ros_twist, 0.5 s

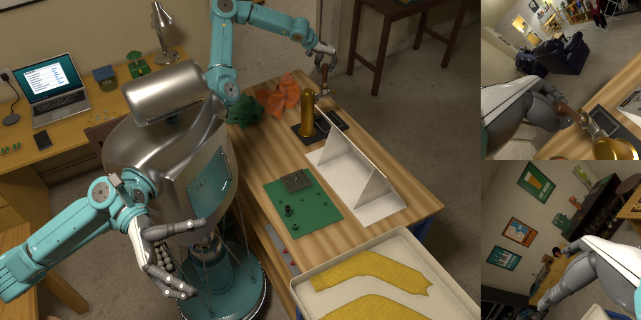R 408 -357 642, 93 37 0, 35 -89 -29, 96, tips 15 -12 123, 21 106 124, 4 106 125. L 243 671 322, 0 0 -100, -65 -76 0, 24, tips 16 -27 124, 23 -66 125, 5 -67 125. Base. Camera 695 -556 1223, -42 54 -73, 85 51 -11

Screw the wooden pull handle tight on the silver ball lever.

right_twist: {linear: {x: 0.000, y: 0.000, z: 0.000}, angular: {x: 0.00, y: 0.00, z: 0.00}}
right_gripper: {position: 0.096}
right_thumb: {thumb_x: 0.000, thumb_y: 0.000, thumb_z: 0.000}
right_index: {index_x: 0.000, index_y: 0.000, index_z: 0.000}
right_middle: {middle_x: 0.000, middle_y: 0.000, middle_z: 0.000}
left_twist: {linear: {x: 0.002, y: 0.000, z: 0.000}, angular: {x: -0.01, y: 0.00, z: 1.71}}
left_gripper: {position: 0.035}
left_thumb: {thumb_x: -0.002, thumb_y: 0.012, thumb_z: 0.000}
left_index: {index_x: 0.002, index_y: -0.011, index_z: 0.000}
left_middle: {middle_x: 0.002, middle_y: -0.007, middle_z: 0.000}
cmd_vel: {linear: {x: 0.000, y: 0.000}, angular: {z: 0.000}}
